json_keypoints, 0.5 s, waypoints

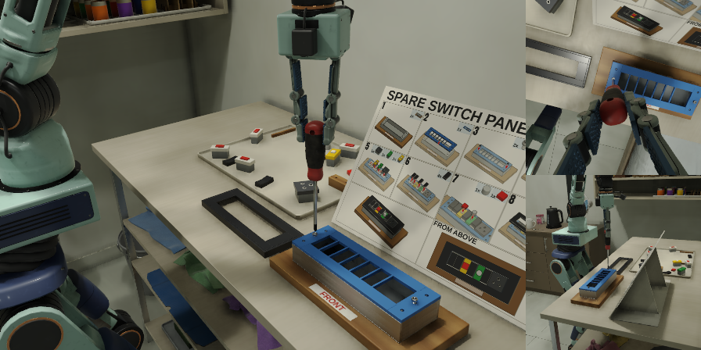R 403 -364 266, 0 0 -100, 51 -86 0, 31. Base. Camera -70 -933 545, 49 76 -44, 82 -56 -6
{"arm": {"points": [402.8, -363.2, 385.6, 390.4, -341.7, 265.5, 416.3, -385.4, 265.7]}, "base": [0.0, 0.0, 0.000]}

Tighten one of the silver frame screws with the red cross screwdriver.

{"arm": {"points": [398.7, -360.9, 385.4, 378.2, -360.8, 265.3, 419.7, -360.6, 265.4]}, "base": [-0.1, -0.2, 0.000]}
